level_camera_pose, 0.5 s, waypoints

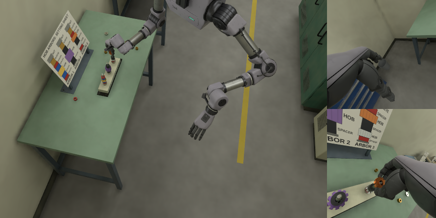R -320 1514 1323, 0 100 0, -54 0 84, 30, tips 15 22 124, 22 67 125, 5 67 125, -12 42 56, -28 40 51. L 233 1372 671, 0 100 0, 69 0 73, 96, tips 15 12 123, 26 -105 124, 5 -106 125, -16 -106 122, -40 -102 103. Base. Camera 1677, 3 87 50, 100 -3 0
R420879581500600500446500584030t500500500i500500500m500500500r500500500l500500500 L558843418500600500569500573096t500500500i500500500m500500500r500500500l500500500 B500500500

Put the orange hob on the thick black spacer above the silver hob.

R420887581500600500446500584015t502517496i499492498m500490496
